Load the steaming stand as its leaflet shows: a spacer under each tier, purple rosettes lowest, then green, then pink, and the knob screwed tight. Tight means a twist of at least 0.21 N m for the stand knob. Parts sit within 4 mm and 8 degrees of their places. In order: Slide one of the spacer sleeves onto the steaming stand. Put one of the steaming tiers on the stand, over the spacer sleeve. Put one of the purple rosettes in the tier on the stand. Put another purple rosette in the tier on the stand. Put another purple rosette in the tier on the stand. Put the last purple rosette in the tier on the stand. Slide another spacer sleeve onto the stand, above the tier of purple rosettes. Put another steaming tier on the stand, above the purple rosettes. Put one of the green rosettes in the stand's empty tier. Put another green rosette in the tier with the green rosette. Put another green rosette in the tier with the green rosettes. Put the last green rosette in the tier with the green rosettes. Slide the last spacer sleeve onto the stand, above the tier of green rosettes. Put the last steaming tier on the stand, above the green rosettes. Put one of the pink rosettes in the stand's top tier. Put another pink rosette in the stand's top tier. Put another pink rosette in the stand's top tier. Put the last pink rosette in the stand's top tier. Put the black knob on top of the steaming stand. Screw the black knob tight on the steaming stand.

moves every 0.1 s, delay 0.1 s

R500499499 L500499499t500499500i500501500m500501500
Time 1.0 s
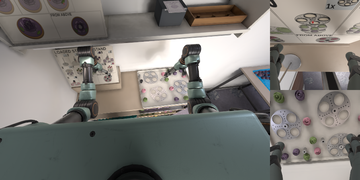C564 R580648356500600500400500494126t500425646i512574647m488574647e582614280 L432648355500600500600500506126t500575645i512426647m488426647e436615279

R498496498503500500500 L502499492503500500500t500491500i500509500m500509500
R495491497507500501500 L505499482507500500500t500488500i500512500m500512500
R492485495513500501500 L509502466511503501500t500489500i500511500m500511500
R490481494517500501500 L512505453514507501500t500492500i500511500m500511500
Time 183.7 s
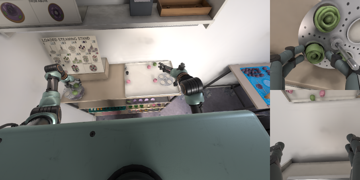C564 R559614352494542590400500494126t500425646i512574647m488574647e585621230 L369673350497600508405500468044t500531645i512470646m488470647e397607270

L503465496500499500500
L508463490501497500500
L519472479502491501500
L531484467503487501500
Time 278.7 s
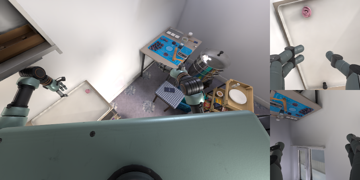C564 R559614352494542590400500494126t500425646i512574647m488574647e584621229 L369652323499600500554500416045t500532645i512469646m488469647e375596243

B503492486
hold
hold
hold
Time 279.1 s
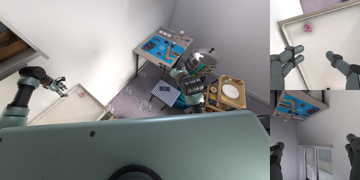C564 R559614352494542590400500494126t500425646i512574647m488574647e584621229 L369652323499600500554500416045t500532645i512469646m488469647e375596243

hold
hold
hold
hold
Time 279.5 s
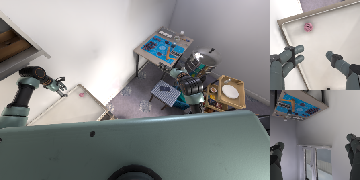C564 R559614352494542590400500494126t500425646i512574647m488574647e585621230 L369652323500600500554500416045t500532645i512469646m488469647e377596244

hold
hold
L501510503t500505500i500495500m500495500
L503521508500499500500t500506500i500494500m500494500
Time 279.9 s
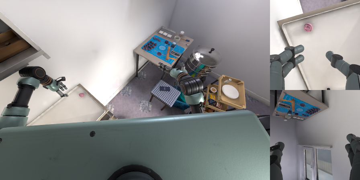C564 R559614352494542590400500494126t500425646i512574647m488574647e585621230 L369652323500600500554500416045t500532645i512469646m488469647e377597244

L506534513
L506539516500499500500t500503500i500497500
L507544517500499500500
L506544516501498501500
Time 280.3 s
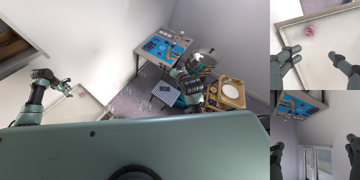C564 R559614352494542590400500494126t500425646i512574647m488574647e585621230 L371667329501600500555499416056t500537645i512464646m488464647e389607253

L505544515
L504542513
L503536508
L502532504500499500500
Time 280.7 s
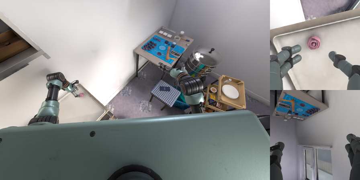C564 R559614352494542590400500494126t500425646i512574647m488574647e585621230 L373685335500600500556500417057t500538645i512463646m488464647e398611262

L501524501
L501518500
L500509498
hold
